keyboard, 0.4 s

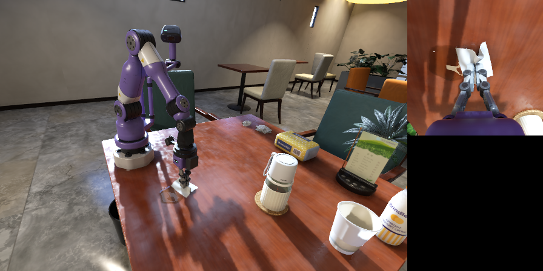R -36 427 483, 0 100 0, 73 0 68, 2. Camera 447, 3 46 89, 100 -6 0

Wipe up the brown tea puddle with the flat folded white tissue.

> a11 f7 s10 x2
